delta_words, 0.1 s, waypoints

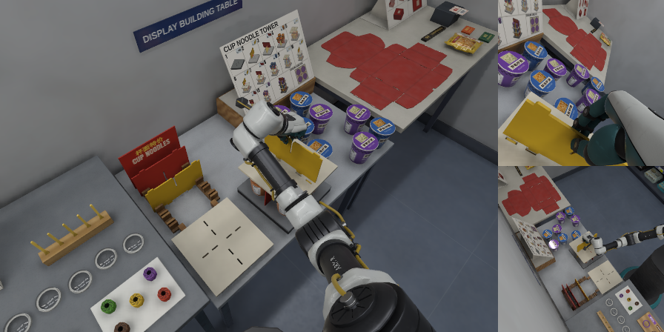R 114 691 617, 10 99 7, 71 -11 70, 0, tips 15 41 124, 24 54 125, 7 55 125, -10 42 56, -22 41 52. Base. Camera 975, 0 80 60, 100 0 0

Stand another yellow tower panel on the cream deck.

R down 3t504522490i497490496m498490495r500500500l500500500 B500500500
